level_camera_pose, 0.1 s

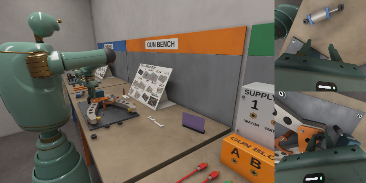R -350 351 1047, 0 100 0, -82 0 57, 28. L -489 304 1297, 11 99 -7, 56 0 83, 59. Base. Camera 1287, -2 30 95, 100 6 0
R413588512500600500418500557028 L378576574511599493556500583059 B500500500

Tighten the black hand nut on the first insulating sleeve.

R413587511500600500458500591000
